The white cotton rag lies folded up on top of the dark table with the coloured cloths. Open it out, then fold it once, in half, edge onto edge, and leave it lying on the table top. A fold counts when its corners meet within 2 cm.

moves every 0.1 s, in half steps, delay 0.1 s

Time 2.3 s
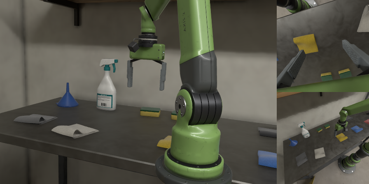C510 R506534467500600500407500536104

hold
R492504501500496500500
R478510504500488500495
R462516507499480502500
R451520511500472503497
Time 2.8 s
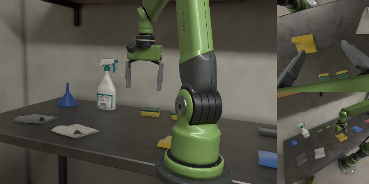C510 R502536468500600500404500529099

R443524511499468504500
R437526512499464504496
R436528510499464504500
R434528512500462503497
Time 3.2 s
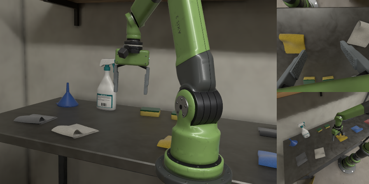C510 R490541470498600499400498506092

R436530510500462503500
R437530509499462504497
R437528509499462504500
R436528510499462504496
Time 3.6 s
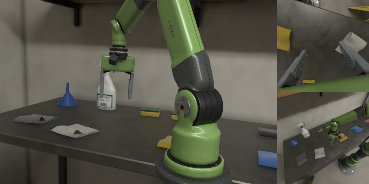C510 R477547472496600497402496479086

R436528510499464504500
R436530510499464504497
R436530513499462504500
R437532514500462503496
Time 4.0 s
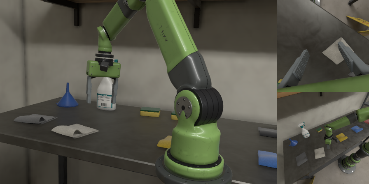C510 R464553474495600495411493455079

R437530514500462503500
R436528513499464504497
R437526512499464504500
R438528510499464504500
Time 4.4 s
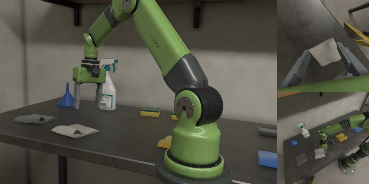C510 R451558477495600493426491434072

R444524510500468503500
R454520510500474503500
R471514506500482503500
R486508504500492503503
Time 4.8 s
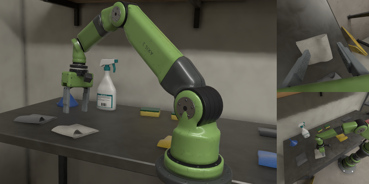C510 R442563479495599491440490421072

R496500502500498503503
R500498500502500501503
R500500500500500500495
R500500500
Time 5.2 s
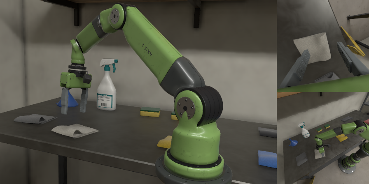C510 R442563479494599492441490420075

hold
hold
hold
R505516497
R511534494
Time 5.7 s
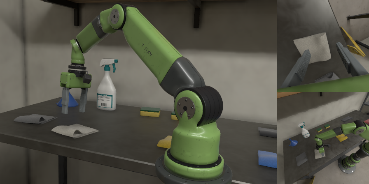C510 R442564479494599491441489420070

R515550492
R514556493
R511558494
R507556495
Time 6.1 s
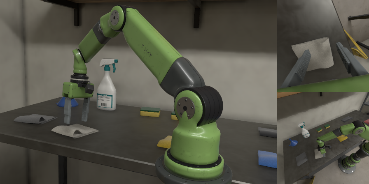C510 R445574477494599491441489420070

R501546498
R497534497500500500490
R496520499
R497510500500500500481
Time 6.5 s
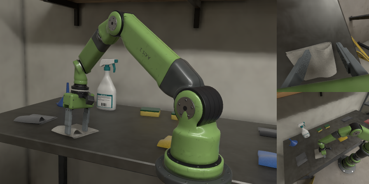C510 R445582477494599491441489420061

hold
R500504500500500500488
hold
R501504498500500500487
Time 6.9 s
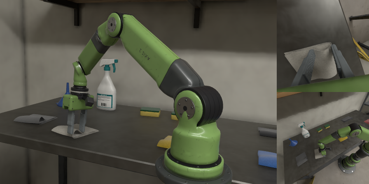C510 R444583477494599491441489420040

R501504498
R500506500500500500490
R500504500500500500490
R500504500500500500490
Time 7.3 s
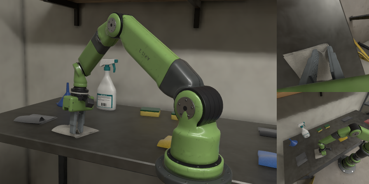C510 R444584477494599491441489420020

R500504500500500500490
R500504500500500500493
R498504499500500500495
hold
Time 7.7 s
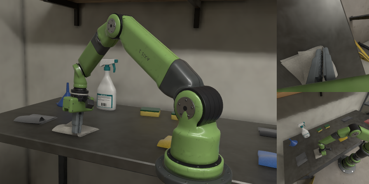C510 R445584477494599491441489420003

hold
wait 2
R505478497
R509454492
R516428487
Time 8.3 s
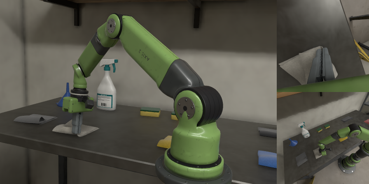C510 R445582476494599491441489420003

R519414482500500500500
R514400475500494503500
R509394468499486507500
R507390461498478509500
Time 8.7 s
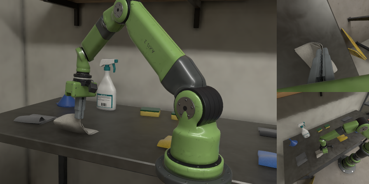C510 R448564472492599492443489419003

R506392460498476509500
R501392459498474509500
R501392459496476510500
R505398449494482513500
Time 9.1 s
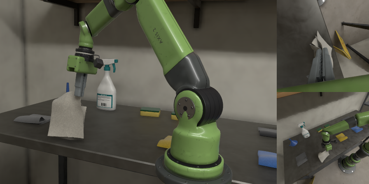C510 R449542464488599489458485410003

R508404436491488513500
R512412425487494515500
R511418420486498517500
R511438423484500518500
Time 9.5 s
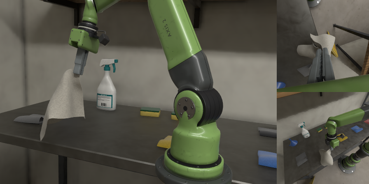C510 R451523451479596482467475409003

R508466430484500515500
R502510446487500512500
R495542464489500509500
R494542482
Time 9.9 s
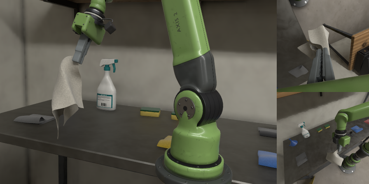C510 R452519438469591473470464412003

R497520495497500503500
hold
R500500500
hold
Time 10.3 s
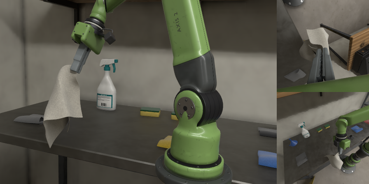C510 R451523437467590471471461412003

hold
hold
hold
hold
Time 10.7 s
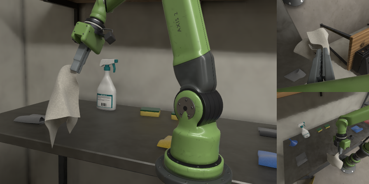C510 R451523437467590471471462412003

hold
hold
hold
R500504500
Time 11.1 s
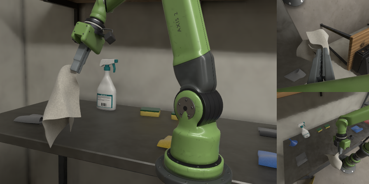C510 R451523437467590471471462412003

R502522501501500498500
R505546504503500497500
R508568512505500494500
R512574523509500489500
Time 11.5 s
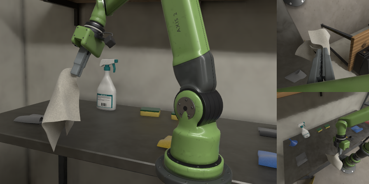C510 R452529437469591472470463412003

R520560544516500482500
R529536565521500476500
R533522578525500471500
R535520585525500471500
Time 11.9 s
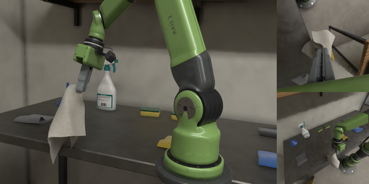C510 R456540447481597483466477409003

R535528588521500476500
R534536593517500483500
R534544595513500488500
R534548593509500489500
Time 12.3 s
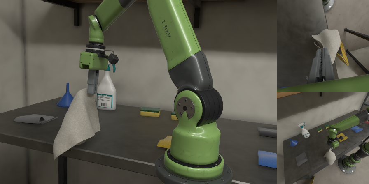C510 R463546465496600496464495407003

R532558583507500492500
R528570572
R526582565
R524586558
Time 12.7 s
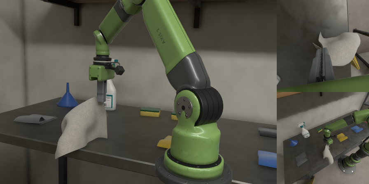C510 R469558481500600499464499407003

R519586551
R517584541
R511574530
R508560518
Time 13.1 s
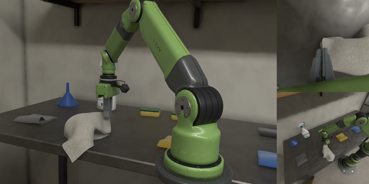C510 R473575491500600499464499407003

R503534508
hold
hold
hold
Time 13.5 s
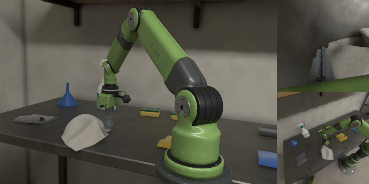C510 R473582492500600500464500407003

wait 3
R500498500501500498523
R500490500501500498527
R500472500
R502450501500500500523
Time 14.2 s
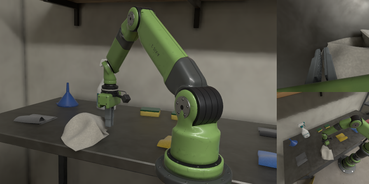C510 R473580492501600500464500407020

R502426501
R501412498500500500505
R498414493497504503500
R492426485496510507500
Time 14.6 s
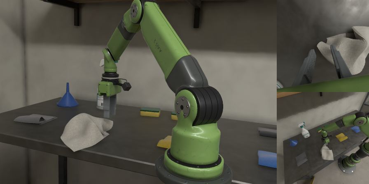C510 R474565492500600500464500407042

R487456475492518512500
R481484467490526518503
R479500463489530519500
R476500463489530519500
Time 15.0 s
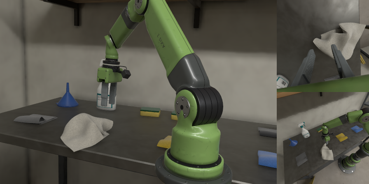C510 R471558487490599496452492413045

R475500462489530519500
R476500463487530521500
R476500463489530522500
R478498465489528522504
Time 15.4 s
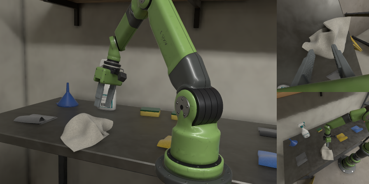C510 R466558480476597491437477426045

R478498465489530519500
R480498465489530519503
R478498465489530519500
R476498466487528521500
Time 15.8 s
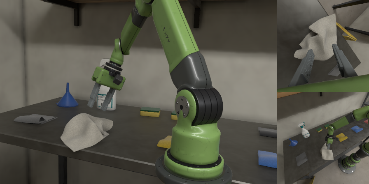C510 R461557472461592491427463442049

R476498466487528521500
R479498466489530522503
R479496466490530521500
R479496469489530519500
